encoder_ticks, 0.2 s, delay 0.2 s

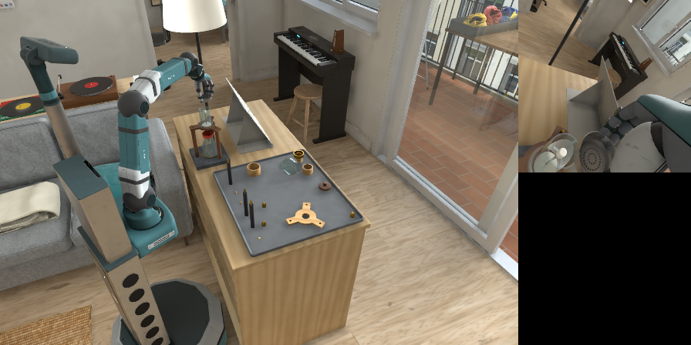R joints -26 10 83 50 0, 561 260 359, 0 -1 -100, 90 44 0, 50, tips 15 13 124, 21 79 125, 4 78 125. Torso joints 537. Base. Camera -251 -1056 1094, 51 60 -62, 74 -67 -4
1753,2160,2992,2619,2043,50,15,13,124,21,79,125,4,78,125,537,0,0,2048

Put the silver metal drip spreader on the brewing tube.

1726,2192,3017,2562,2046,35,16,28,123,21,71,124,4,72,124,537,0,0,2048
